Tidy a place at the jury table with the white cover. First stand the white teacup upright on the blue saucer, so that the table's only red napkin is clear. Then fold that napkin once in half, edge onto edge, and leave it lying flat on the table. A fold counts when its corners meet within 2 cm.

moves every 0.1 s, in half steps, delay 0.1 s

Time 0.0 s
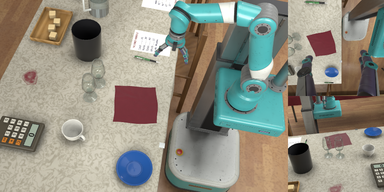C557 R551738452500600500599500483106t500437622i510562623m490562623e614669438

hold
R489504493501492502500
R472512482504482502500
R451522469508468502500
R432530457510452505500
R419534449511444507500
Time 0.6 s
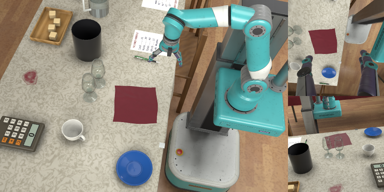C557 R543741448498600504600502502106t500437622i510562623m490562623e610671437

R414536445514440508500
R413538443514440508500
R414536445512440509500
R413536446512438509500
R413540446512438509500
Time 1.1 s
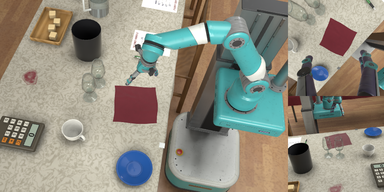C557 R520751433488598513583503555106t500437622i510562623m490562623e593679431

R414544447512440509500
R416546448512440509500
R419550449510446517500
R420552450507454526500
R421554452505460532500
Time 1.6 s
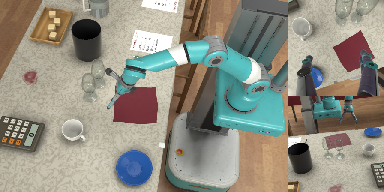C557 R497764419471595513543501590106t500437622i510562623m490562623e578693423

R422558454505462535500
R424560453505462535500
R424560453505462535500
R425560454505462535500
R429560457505464532500
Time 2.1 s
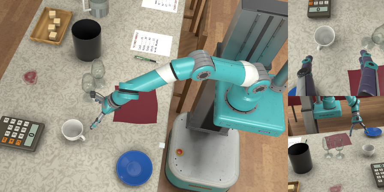C557 R476780405442581502508503600106t500437622i510562623m490562623e570707418

R441550466503470528500
R457536475502478522500
R474518488501486513500
R488506496
hold
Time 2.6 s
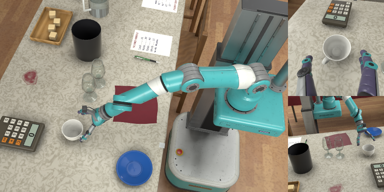C557 R464789398429570491487500599106t500437622i510562623m490562623e564723417

hold
R498502501t500501500i500499500m500499500
R488514500499500506500
R478526499499500510500t500501500
R469536500498500513500t500504501i500497501m500497501
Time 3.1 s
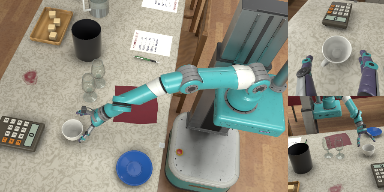C557 R463792398427568490487500599106t500437622i510561623m490561623e563726417

R467540499497500514500t500502500i500498500m500498500
R469536500498500513500t500504501i500497501m500497501
R476530499498500513500t500499500i500501500m500501500
R486518499t500499499i500501499m500501499
hold
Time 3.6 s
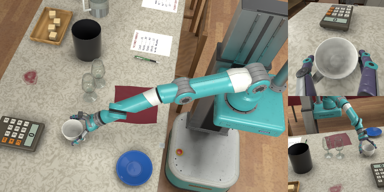C557 R455800397420559489487500599105t500440623i510560624m490560624e562745417

hold
Rt500504500i500497500m500497500
Rt500505500i500495500m500495500
Rt500505500i500495500m500495500
Rt500504500i500496500m500496500
Ri500495500m500495500
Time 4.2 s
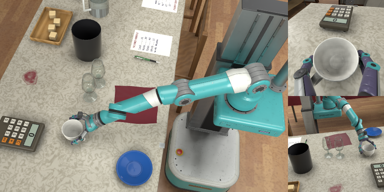C557 R455801397420559489487500599094t500446622i510554623m490554623e562749417

Rt500502500i500495500m500495500
Rt500502500i500495500m500495500
Rt500503500i500495500m500495500
Rt500503500i500495500m500495500
Rt500503500i500495500m500495500
Rt500503500i500495500m500495500
Rt500503500i500501500m500495500
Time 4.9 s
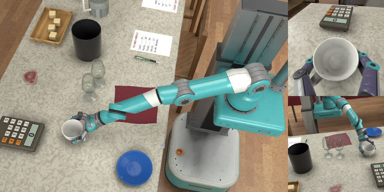C557 R455801398420559489487500599081t500450622i510546623m490545623e562749417

Rt500499500i500499500m500499500
Rt500505500i500495500m500496500
Rt500511500i500490500m500492500
Rt500516500i500488500m500488500
hold
Rt500516500i500486500m500486500
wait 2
R500486500500492500500
R503474501500486500500
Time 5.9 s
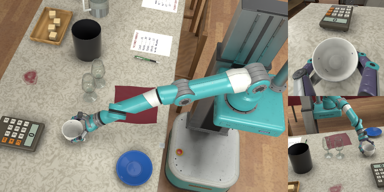C557 R455801397420559489487500599075t500453622i510543623m490543623e562749417

R504468502500482500500
R504466500500480500500
R510464496500476500500
R515464493500470500500
R523466488500464500500
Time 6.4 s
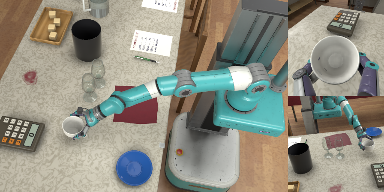C557 R456793397423559476470500595073t500454622i510543623m490541623e561737421

R533470482500462500500
R553478472500460500500
R570486464500460500500
R582492457499466498500
R589496450499472498500
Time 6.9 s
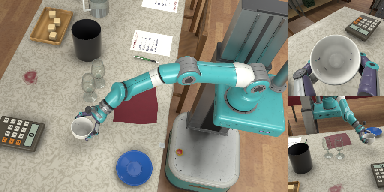C557 R468786391435559452440499580071t500455622i510543623m490540623e563722425

R594500447499474498500
R597502448499474498500
R599504447499476498500
R599504447499478498500
R598506445499476498500
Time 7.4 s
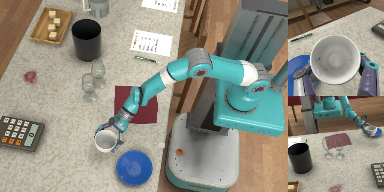C557 R493786377448559438423500564071t500455622i510543623m490540623e569707421

R596510446502476499500
R582518454502482499500
R566526462499488498500
R549532472499492498500
R533530482
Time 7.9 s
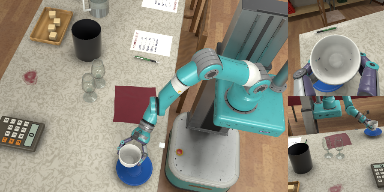C557 R516790365458559431414499551071t500455622i510543623m490540623e574701415

R518520491499498498500
hold
hold
hold
R502502499
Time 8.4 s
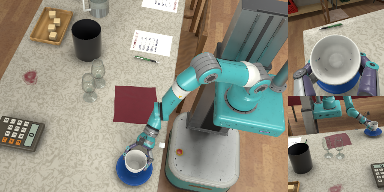C557 R520794362460559430413500549071t500455622i510543623m490540623e573703413

R502506499501500497500
R502508499500500496500
R502508499499500494500
R502510499
R502512499500500496500
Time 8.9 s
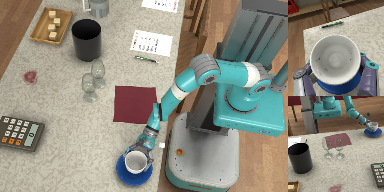C557 R521796362462560429413503549071t500455622i510543623m490540623e573704412

R501510497499500494500
R499510498
R500510500
R500510500
R501512502
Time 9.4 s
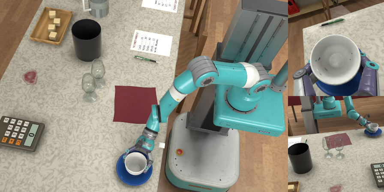C557 R521799362464561429413506549071t500455622i510543623m490540623e571707412

R501512502
R500510500
R500498500i500486499m500491499
hold
hold
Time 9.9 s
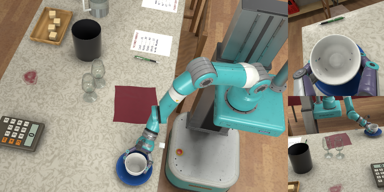C557 R521801362464561429413506549071t500455622i510543623m490539623e571708412

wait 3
Rt500510500i500489500m500493500
R502496499t500503500i500496500m500498500
Rt500499500i500501500m500501500
R500496500t500498500i500502500m500502500
Rt500497500i500503500m500503500
